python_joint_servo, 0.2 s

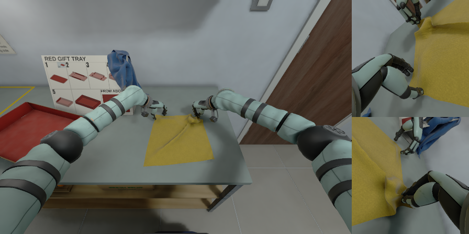R joints 74 43 -65 70 92 -45 -6, 664 -108 817, 18 0 -98, 58 81 10, 0, tips 14 31 105, 18 40 105, 7 40 107. L joints 71 30 -49 54 94 -63 -9, 667 87 802, 0 0 -100, -61 80 0, 42, tips 13 -12 104, 18 -67 105, 3 -66 105. Torso joints 196. Base. Head 0 36. Camera 179 0 1315, 68 0 -73, 0 -100 0
right.servo_j([1.285, 0.744, -1.132, 1.218, 1.600, -0.777, -0.110])
right.gripper.move(0.000)
right.move_thumb(0.014, 0.031, 0.105)
right.move_index(0.018, 0.040, 0.105)
right.move_middle(0.007, 0.040, 0.107)
left.servo_j([1.244, 0.520, -0.849, 0.947, 1.639, -1.106, -0.152])
left.gripper.move(0.042)
left.move_thumb(0.013, -0.012, 0.104)
left.move_index(0.018, -0.067, 0.105)
left.move_middle(0.003, -0.066, 0.105)
torso.move(0.196)
base.move(0.000, 0.000, 0.000)
head.move(0.001, 0.629)

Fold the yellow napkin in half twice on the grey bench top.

right.servo_j([1.284, 0.745, -1.132, 1.220, 1.598, -0.776, -0.109])
right.move_thumb(0.015, 0.055, 0.096)
right.move_index(0.016, 0.026, 0.098)
right.move_middle(0.004, 0.031, 0.101)
left.servo_j([1.236, 0.512, -0.850, 0.939, 1.632, -1.093, -0.165])
left.move_index(0.017, -0.066, 0.105)
left.move_middle(0.003, -0.067, 0.106)
head.move(0.003, 0.631)
